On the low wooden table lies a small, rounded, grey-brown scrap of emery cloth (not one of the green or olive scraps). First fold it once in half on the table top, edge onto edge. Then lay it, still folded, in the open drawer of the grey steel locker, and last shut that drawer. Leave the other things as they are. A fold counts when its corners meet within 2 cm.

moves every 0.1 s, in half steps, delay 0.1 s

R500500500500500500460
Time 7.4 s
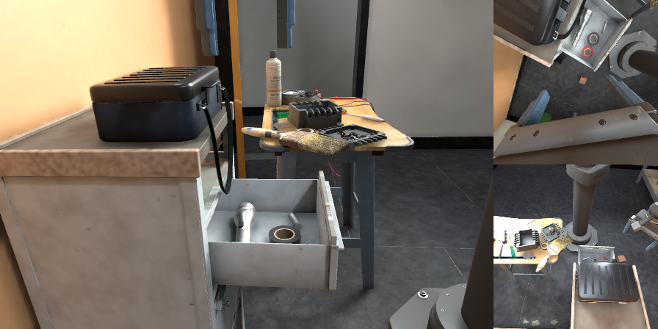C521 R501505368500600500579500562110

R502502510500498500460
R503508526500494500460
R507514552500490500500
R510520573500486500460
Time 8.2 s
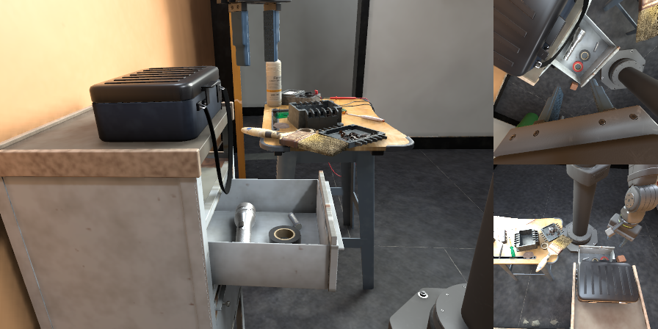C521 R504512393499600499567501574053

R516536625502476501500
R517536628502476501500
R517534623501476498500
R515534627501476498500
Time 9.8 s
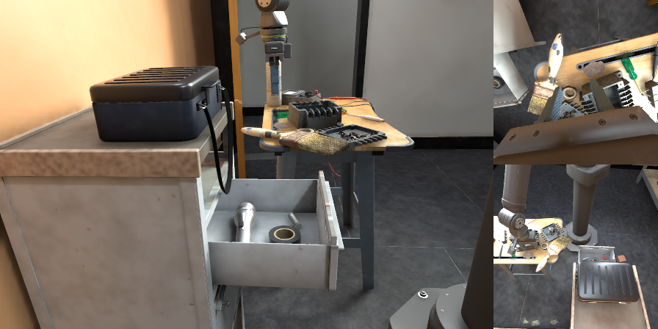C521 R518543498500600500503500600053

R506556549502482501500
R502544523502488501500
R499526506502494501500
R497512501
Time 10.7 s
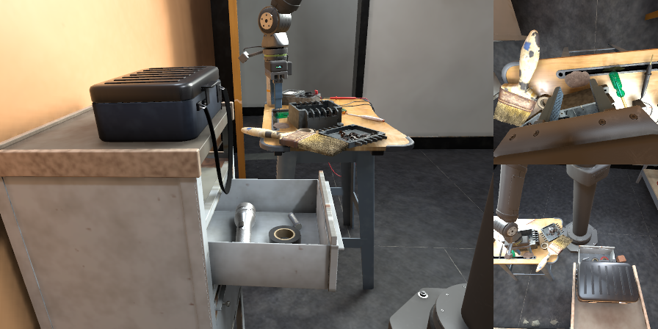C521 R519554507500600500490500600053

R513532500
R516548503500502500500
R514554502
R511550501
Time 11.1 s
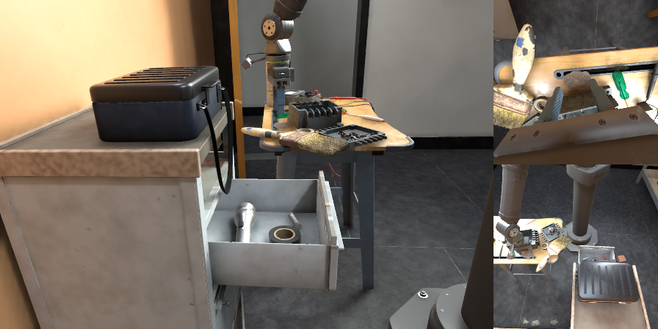C521 R521560507500600500491500600053

R506538501
R501520503
hold
hold
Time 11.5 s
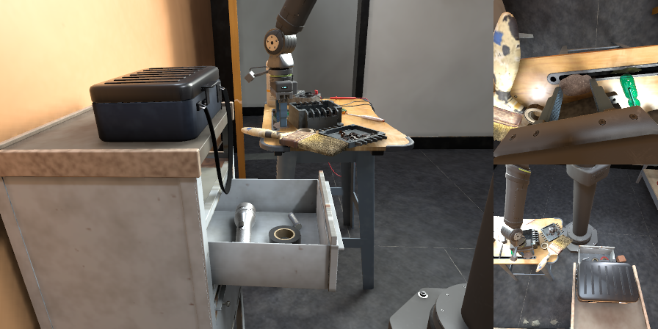C521 R523568507500600500491500600053

hold
R500502500
R500504500
R500506500
R500506500
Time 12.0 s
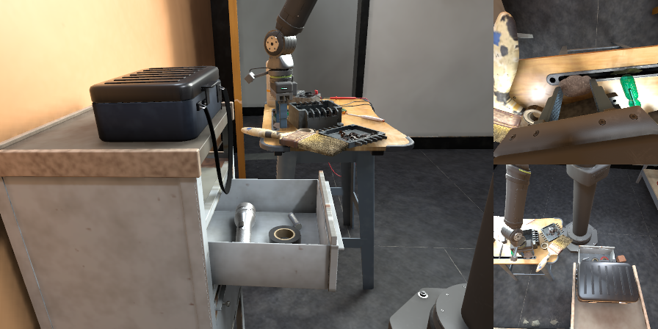C521 R523569508500600500491500600053

R500508500
R500500500
hold
hold
hold
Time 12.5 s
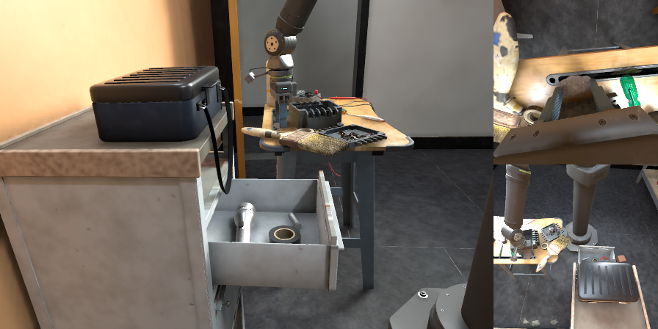C521 R522569508500600500491500600053

hold
hold
R501502498
R501504498
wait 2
R502504496
R506504492
R508504488
R509504486
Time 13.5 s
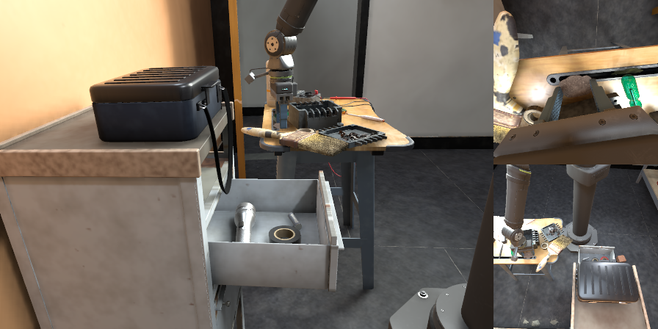C521 R523569507500600501491499600054

R509504486
R509504486
R509504485
R507504486498498499500
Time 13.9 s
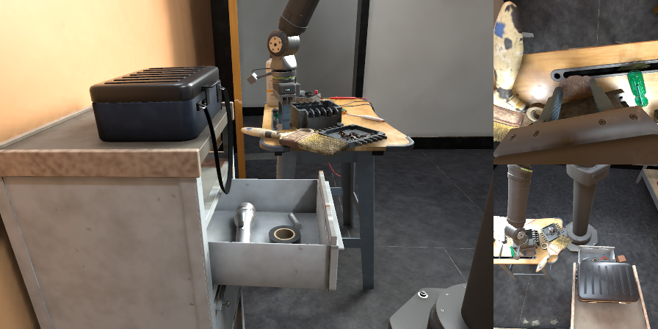C521 R525569504500600501491499600053

R505504489
R503502495498500499500
hold
hold
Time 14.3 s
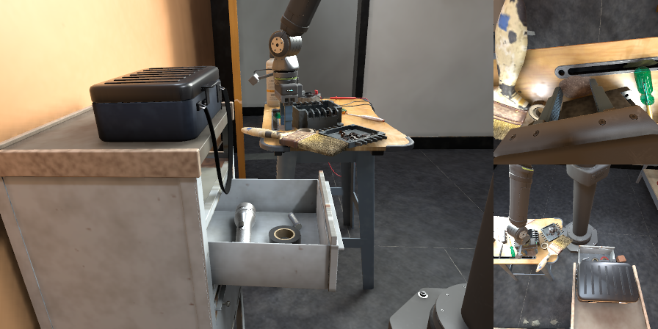C521 R526569502500600500491500600053

R501502498500500500497
R501504498500500500496
R500504500498500499508
hold
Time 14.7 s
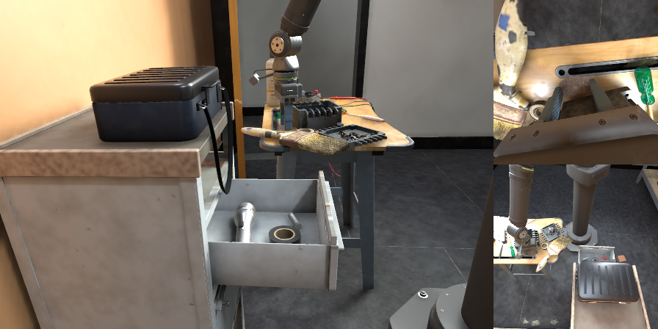C521 R526569502500600500491500600053

R501504498500500500508
R501506498500500500497
hold
R501504498498500499497
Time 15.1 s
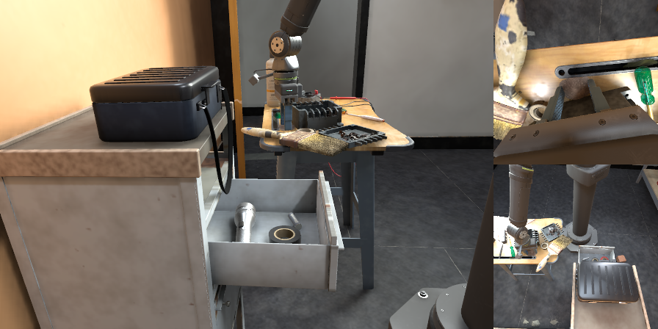C521 R526569503500600500491500600047

R501504498
R501504498500500500497
hold
R501504498500498500497
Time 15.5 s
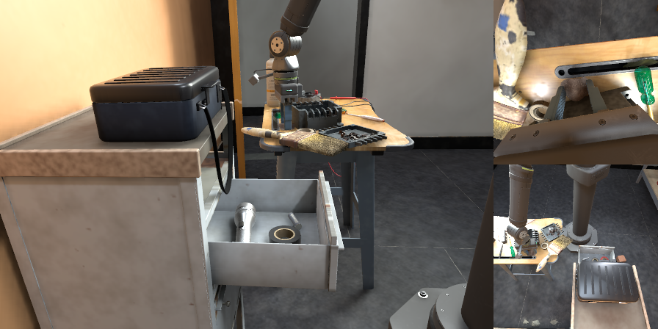C521 R526569502500600500491500600041

R500506500
R500506500498500499497
hold
R501504498500500500497
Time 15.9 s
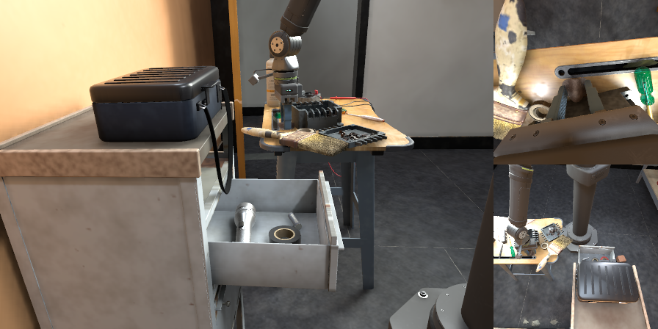C521 R526569503500600500491500600035

hold
R501504498500500500497
hold
R501506498498500499497
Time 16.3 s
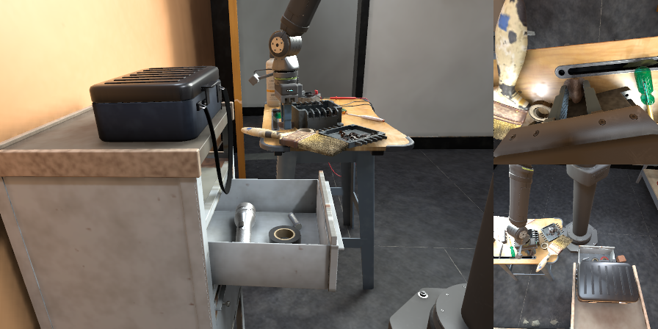C521 R526569502500600500491500600030

hold
R501504498500500500497
hold
R500504500500500500497
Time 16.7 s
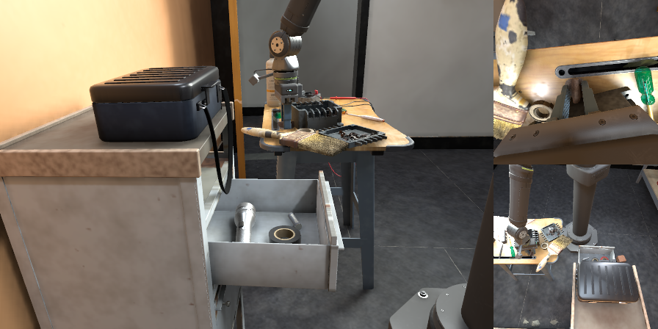C521 R526569502500600500491500600024

hold
R500506500498500499497
hold
R501504498500500500497
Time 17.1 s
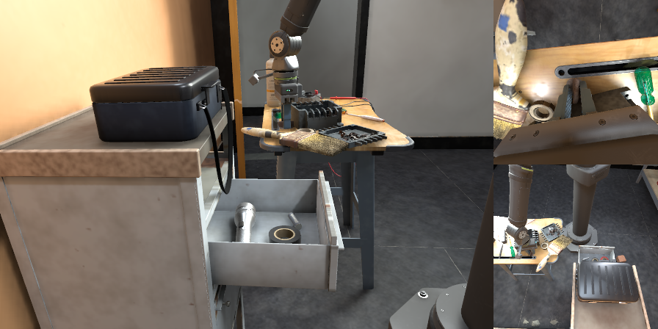C521 R526569503500600499491501600018

hold
R501504498500500500497
hold
R500506500500500500497
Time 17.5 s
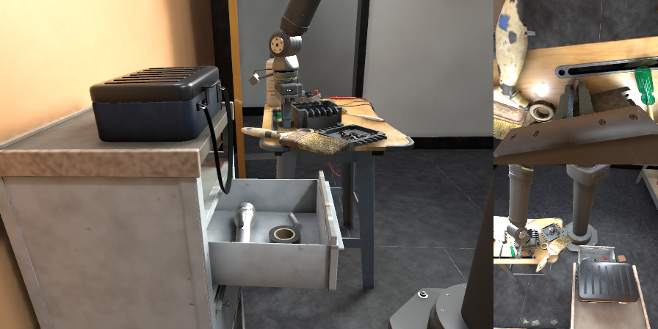C521 R526569502500600500491500600013

hold
R501504498500500500497
hold
R501504498500500500505
